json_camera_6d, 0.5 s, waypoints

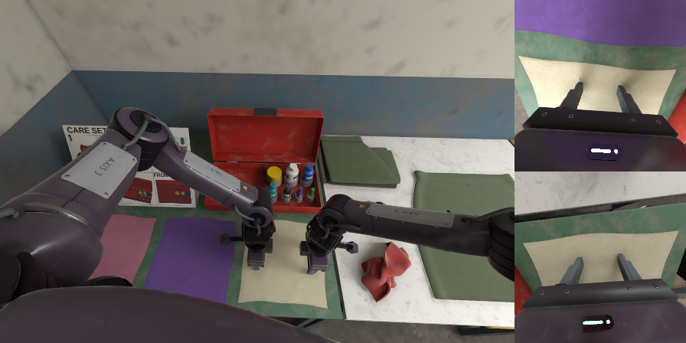R 169 282 725, -1 62 79, -6 79 -62, 64. L 0 273 732, 0 62 79, 7 -79 62, 64. Base. Head 17 52. Camera 758, 0 -62 -79
{"right": {"position": [0.169, 0.282, 0.725], "rotation": [0.998, 0.049, -0.031, -0.058, 0.785, -0.617], "gripper": 0.064}, "left": {"position": [0.000, 0.273, 0.732], "rotation": [-0.998, -0.052, 0.040, 0.066, -0.785, 0.616], "gripper": 0.064}, "base": [0.000, 0.000, 0.000], "head": [0.300, 0.902]}

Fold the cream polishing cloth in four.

{"right": {"position": [0.170, 0.284, 0.727], "rotation": [0.998, 0.052, -0.034, -0.062, 0.784, -0.617], "gripper": 0.054}, "left": {"position": [0.000, 0.275, 0.734], "rotation": [-0.998, -0.052, 0.041, 0.066, -0.785, 0.617], "gripper": 0.053}, "base": [0.000, 0.000, 0.000], "head": [0.301, 0.902]}
